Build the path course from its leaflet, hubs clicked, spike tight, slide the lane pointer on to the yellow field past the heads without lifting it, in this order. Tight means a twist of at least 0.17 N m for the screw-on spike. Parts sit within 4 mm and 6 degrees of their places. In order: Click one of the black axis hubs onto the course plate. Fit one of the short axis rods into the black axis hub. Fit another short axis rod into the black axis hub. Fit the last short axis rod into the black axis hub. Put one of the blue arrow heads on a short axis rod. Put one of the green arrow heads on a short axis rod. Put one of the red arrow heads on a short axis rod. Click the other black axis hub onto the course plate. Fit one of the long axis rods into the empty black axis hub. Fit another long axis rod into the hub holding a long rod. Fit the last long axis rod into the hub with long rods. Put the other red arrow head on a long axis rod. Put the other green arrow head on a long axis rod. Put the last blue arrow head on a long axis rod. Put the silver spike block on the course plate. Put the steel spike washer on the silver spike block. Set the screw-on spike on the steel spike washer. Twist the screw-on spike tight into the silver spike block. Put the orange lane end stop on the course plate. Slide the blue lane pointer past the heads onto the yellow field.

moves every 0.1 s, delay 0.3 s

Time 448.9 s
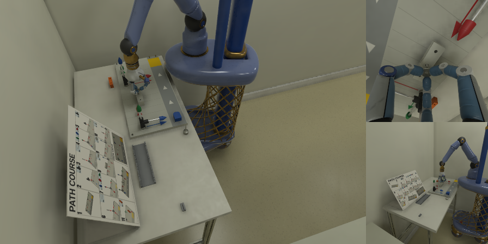C550 R444698470499600499404499473016t500483633i513507632m487508632e483573505

R500504500
R500503500
R500502501
R500502501
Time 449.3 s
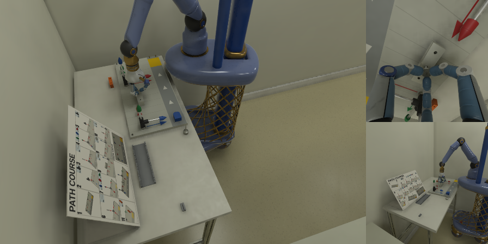C550 R443700470499600499404499473016t500483633i513507632m487508632e482573504

R500502500
hold
R500501500
R500502500
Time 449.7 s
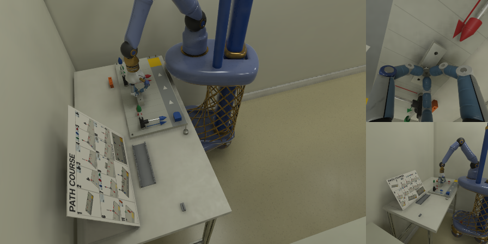C550 R443701470499600499404499473016t500483633i513507632m487508632e481574503

R500503500
R500503500
R500503500
R500504500
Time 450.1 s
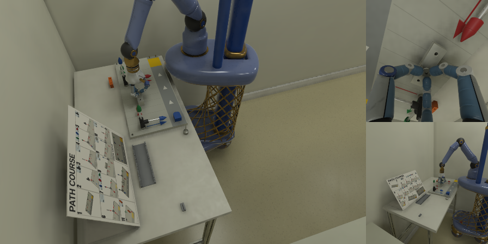C550 R443702470499600499404499473016t500483633i513507632m486508632e481574503

R500505500
R500504501
R500502501
hold
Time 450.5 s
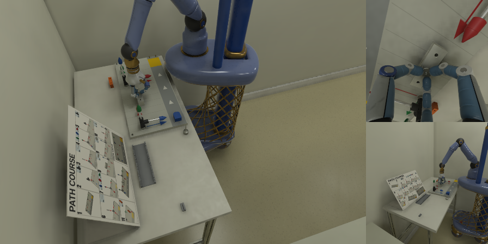C550 R443703470499600499404499473016t500483633i513507632m486508632e480575502

R500501500
hold
Rt500504498i494498496m505496496
Rt500501500i498499499m502499499
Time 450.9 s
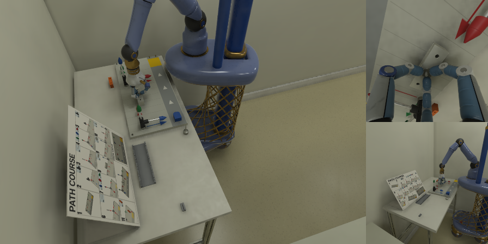C550 R444704470499600499404499473016t500483633i513507632m486508632e480576502

Rt500499500i501500500m499500500
Rt500498500i501501500m499501500
Rt500497500i502501500m498501500
Rt500497500i503502500m497502500
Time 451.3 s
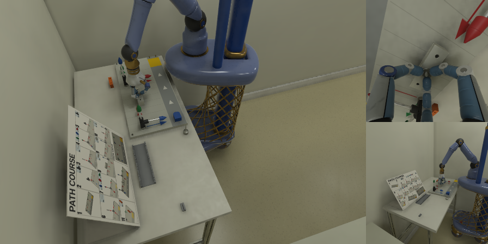C550 R444704470499600499404499473016t500483632i513507632m486508632e480576502

Rt500494500i507504500m494503500
Rt500494500i507504500m494504500
Rm495503500
hold
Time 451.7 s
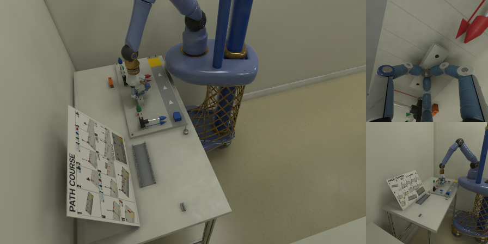C550 R444704470499600499404499473021t500480632i516508632m484509632e480576502

Ri501501500
hold
hold
hold
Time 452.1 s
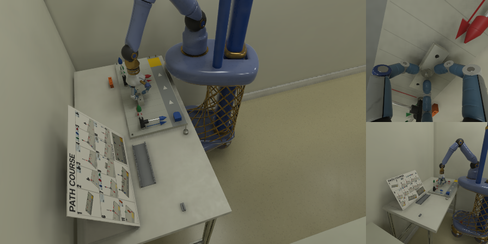C550 R444704470499600499404499473034t500474632i522512632m478513632e480576502

R500499500
R500497500
R500493500
R500486500
R501481500
R500481500
R500484501
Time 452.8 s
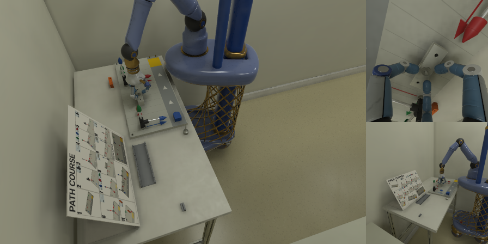C550 R443701470499600499404499473034t500474632i522512632m478513632e481574503

hold
R500497500
hold
hold
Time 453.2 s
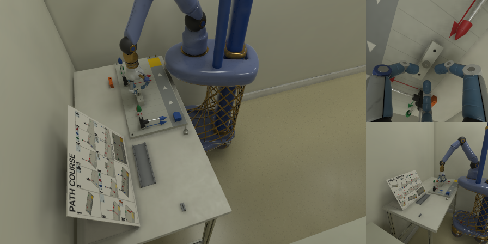C550 R444695470499600499404499473034t500474632i522512632m478513632e484571506

Rt500500501i500501501m499500501
Rt500493507i507504507m493504507
Rt500478514i523513515m477513515
Rt500455514i536521514m464521514
Rt500455507i540523507m460523507
Rt500469500i528517500m472517500
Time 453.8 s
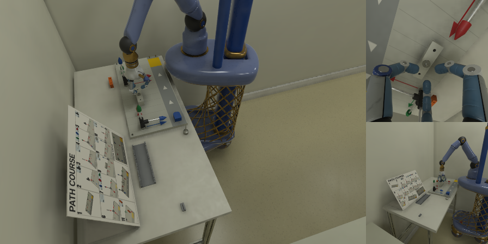C550 R443695470499600499404499473043t500470637i526515637m474515637e484571506

Rt500485497
Ri505503498m495503498
hold
Rt500499500
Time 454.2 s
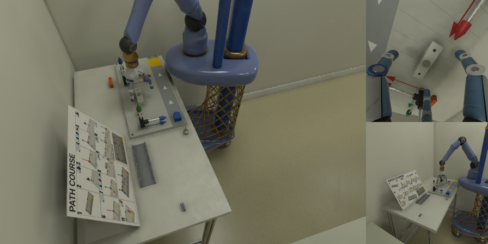C550 R443695470499600499404499473141t500422648i568539648m432539648e484571506

R501500500t500507500i498498500m502498500
R504500497500498500500t500513500i493496500m507496500
R509499492500494500500t500512500i490494500m510494500
R519497482500484500500t500509500i490495500m510495500
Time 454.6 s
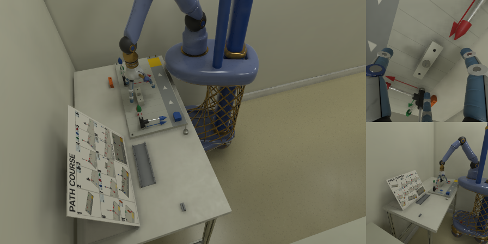C550 R443695470499600499404499473142t500418646i571541647m429541647e484571506

R530496473500473500500t500506500i491495500m509495500
R537496467500463500500t500504500i491495500m510495500
R539496465501456499500t500504500i491494500m509494500
R538496465501453499500t500505500i491494500m509494500
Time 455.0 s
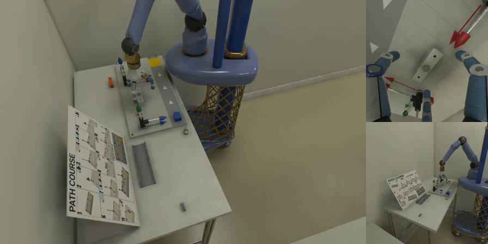C550 R449694464499600499409499457120t500433647i559534647m441534647e487571504

R536497467500452499500t500507500i490494500m510494500
R534497469500452499500t500508500i490495500m510494500
R533497471500452499500t500508500i490495500m510495500
R533496471499452499500t500508500i490494500m510494500
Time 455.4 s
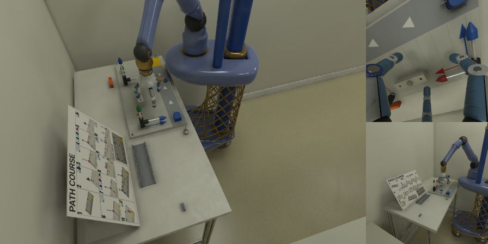C550 R465693449500600500453500412099t500439647i548528647m452528647e489572500

R533497470499453499500t500508500i490494500m511494500
R534497469500453500500t500508500i489494500m511494500e503510484
R535497468500452500500t500511500i494497500m505497500e503512482
R538497466500452499500t500512500i495497500m505497500e502514480
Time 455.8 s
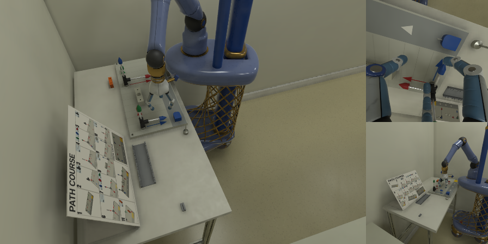C550 R479691437500600500521500402074t500449647i537521647m464521647e489575496

R539498465499454499500t500512500i497498500
R537503466499459499500t500502499i496497499m504497499
R531508472499468499500t500504498i491495497m509495497
R518511484499481500500t500504500i499500500m501500500
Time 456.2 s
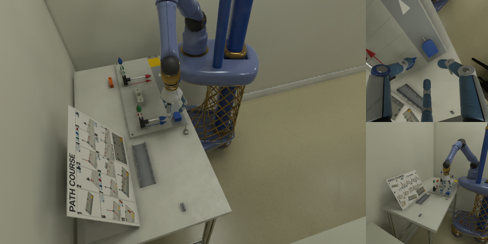C550 R494690423500600501579500439053t500462647i528517647m472516647e490581487

R506510495499493500500t500505500i497498499m504498499
R500506500t500508499i493496498m507496498
R500503501500500500500t500499500i502501500m498501500
R500501500t500499501m495503502
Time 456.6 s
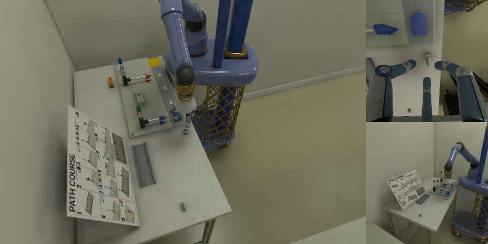C550 R504693413500600500597500474041t500468646i523514646m477513646e491587480

Ri506504502m493504502
hold
Ri502501501
hold
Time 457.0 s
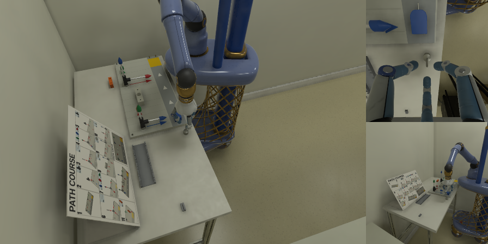C550 R504695413500600500597500475041t500470646i524514646m476514646e491588480

hold
R500507501
R500514502
R500517502
R500516501
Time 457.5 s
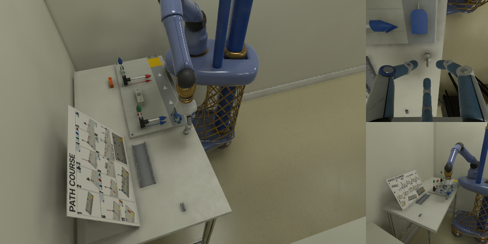C550 R504696413500600500597500474044t500470647i526515647m474515647e491588479

R501516501
R500515501
R500514501
R500512501
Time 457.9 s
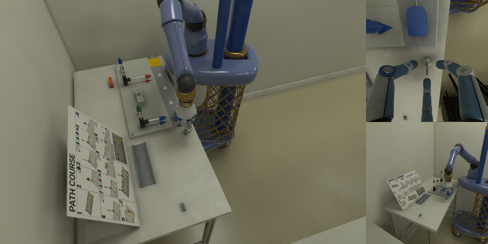C550 R504703413500600500597500474044t500470647i526515647m474515647e490591477

R500511500
R500510500
R500509500
R500506500
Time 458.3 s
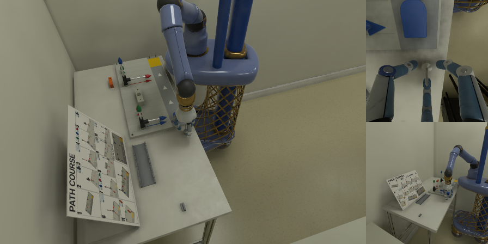C550 R504708414500600500597500474044t500470647i526515647m474515647e490594475

R500503501
hold
R500500500
hold
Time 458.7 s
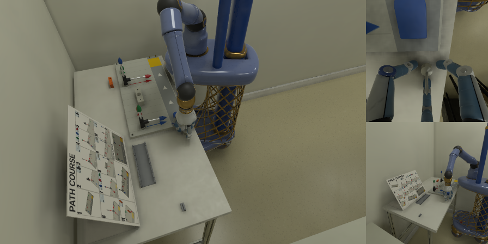C550 R504711413500600500597500474044t500470647i526515647m474515647e490596474

R500500500t500503500i497498500m503498500
Rt500505500i495497500m505497500
Rt500505500
Rt500505500i495497500m505497500
Rt500505500i495497500m505497500
Rt500505500i495497500m505497500
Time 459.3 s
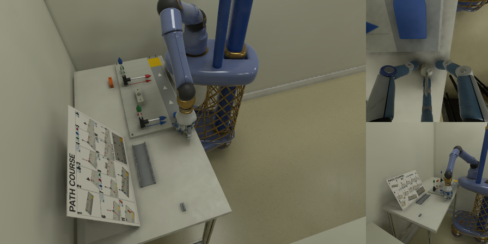C550 R504711413500600500597500474037t500473647i523513647m477513647e490596474

Rt500505500i495497500m505497500
Rt500505500i495497500m505497500
Rt500501500i495497500m505497500
Rt500503499i496498498m504498498
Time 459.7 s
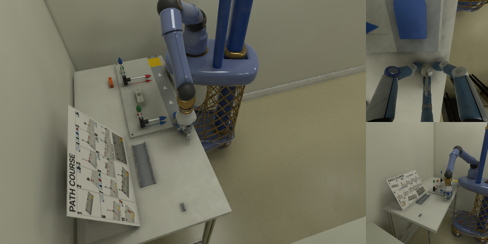C550 R504711413500600500597500474025t500479647i517510647m482510647e490596474

Rt500508496i491495494m509495494
Rt500512494i486492491m514492491
hold
Rm513492493
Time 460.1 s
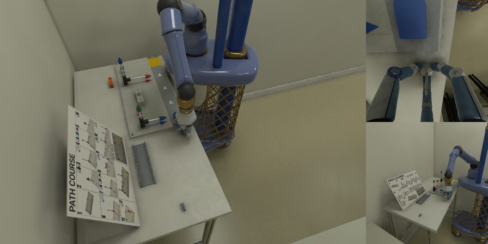C550 R504711413500600500597500474021t500481647i515509647m484509647e490596474

hold
hold
R500497500
R500493500
R500485500500499500500
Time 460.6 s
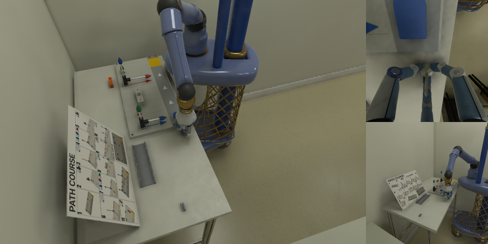C550 R504711413500600500597500474019t500482646i515509646m485509646e490596474

R500478501
R500477500
R500481500
R500489500500501500500
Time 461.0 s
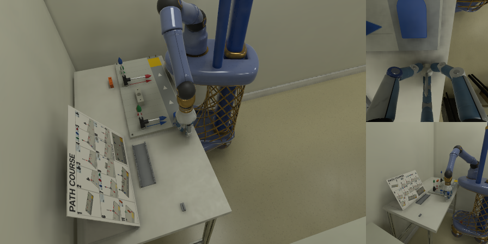C550 R504707413500600500597500475019t500482646i515509646m485509646e490593476

hold
hold
hold
B500501500
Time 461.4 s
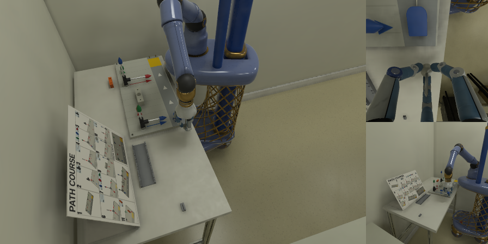C550 R504701413500600500597500474019t500482646i515509646m485509646e490590478

B498504500
B496508499
B494512499
B492515499
B489519498
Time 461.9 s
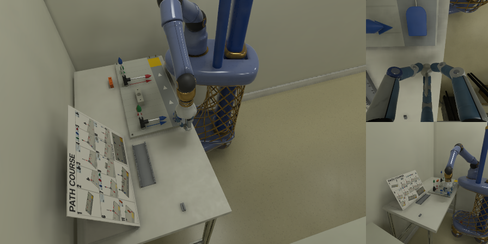C550 R505701413500600500597500474019t500482646i515509646m485509646e491590476

B487523498
B486526498
B485528498
B484531497
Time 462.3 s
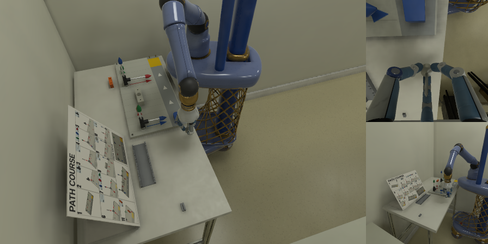C550 R508701406500600500597500474019t500482646i515509646m485509646e495590468

B483533497
B482534497
B481535497
B481536497
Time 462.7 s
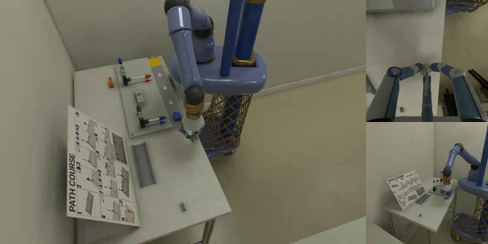C550 R512701393500600500596500473019t500482646i515509646m485509646e500590456

B481536497
B482534497
B483533497
B483532498
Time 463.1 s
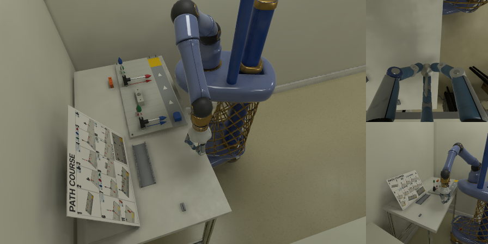C550 R518701378500600500596500472019t500482646i515509646m485509646e506590441

B484530498
B486527498
B488524498
B489521498
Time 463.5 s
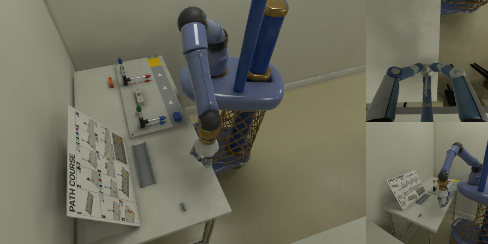C550 R523701364500600500596500472019t500482646i515509646m485509646e512590427

B490517498
B493513499
B495509499
hold
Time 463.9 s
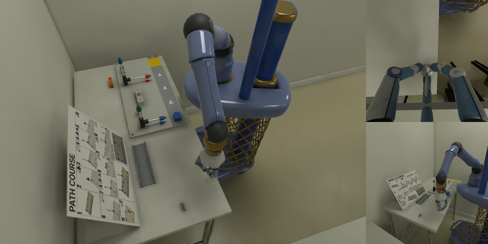C550 R527701354500600500596500471019t500482646i515509646m485509646e515590418

hold
hold
hold
hold
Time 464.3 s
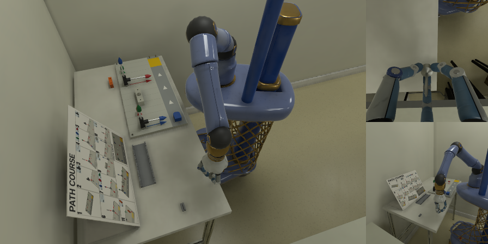C550 R528701351500600500596500471019t500482646i515509646m485509646e516590416

hold
R494498509
R487497519500501500500
R478496531
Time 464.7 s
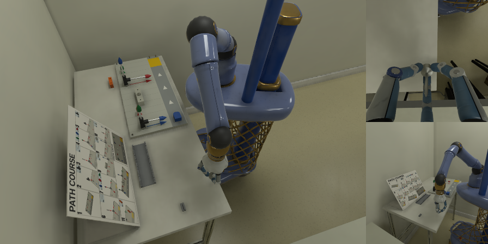C550 R528701351500600500596500471019t500482646i515509646m485509646e516590416

R471495540500502500500
R466494547500503500500
R464493550501504500500
R463494551501504500500
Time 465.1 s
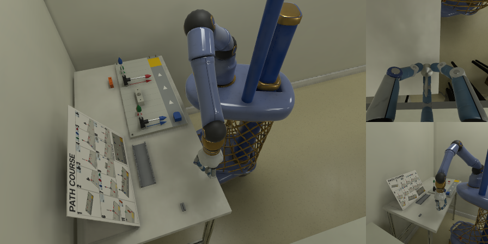C550 R521700360500600500595500470019t500482646i515509646m485509646e512583424

R463494551501504500500
R464494551501505500500
R464493551501506500500
R464494551501506499500
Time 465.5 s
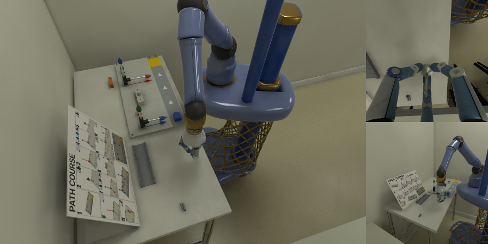C550 R506697382500600499594500465019t500482646i515509646m485509646e508575440

R463494551501507500500
R463494551500507500500
R464494551500507500500
R464494551501508500500
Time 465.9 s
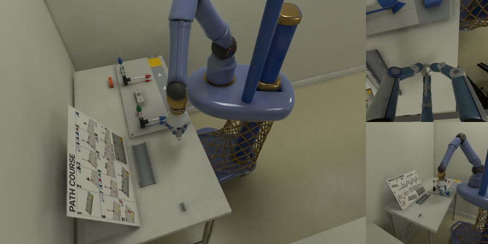C550 R492695403500600500590499457019t500482646i515509646m485509646e507569455

R464494550501508500500
R464493550501508500500
R464494551501508500500t500511495i488492493m512491493
R464494550501507500500
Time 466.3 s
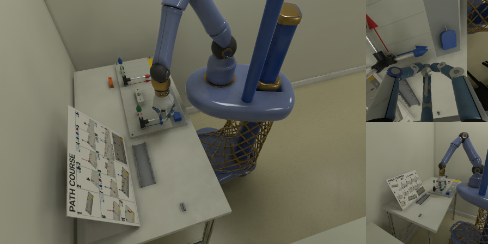C550 R476692425500600499585499447019t500482646i515509646m485509646e507567469

R463494550500507501500
R463494550500507501500
R464495550501506500500
R467500546501505500500
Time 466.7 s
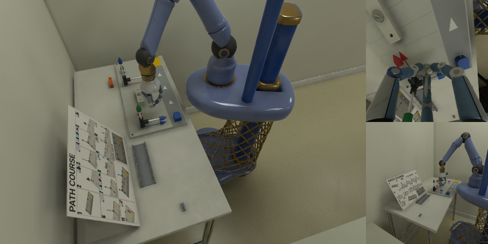C550 R461690447501600500579499438019t500482646i515508646m485509646e506567480

R472505540501505501500
R483509524
R494510508
R499507500
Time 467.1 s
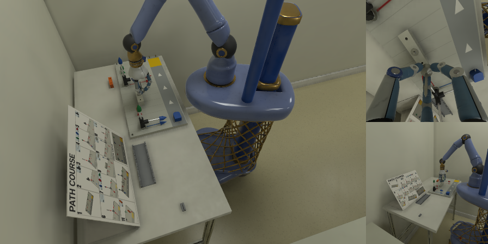C550 R447689467501600500573499432019t500482646i515508646m485508646e501571489

R500503499500500500500
hold
hold
hold
